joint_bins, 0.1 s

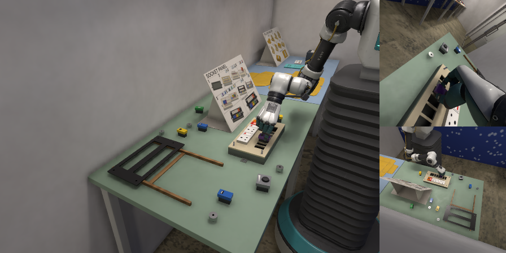R joints -16 19 130 14 -74 -5, 353 -280 65, 3 -14 -99, 96 26 -1, 9, tips 15 30 124, 15 63 125, 7 45 63, -11 43 56, -22 42 51. Torso joints 372. Base. Camera 1186 84 599, -63 -60 -48, -67 74 -4

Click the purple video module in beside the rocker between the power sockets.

128 128 127 128 129 128 0 128 128 128 128 128 128 128 128 128 128 128 128 128 128 128 128 128 128 128
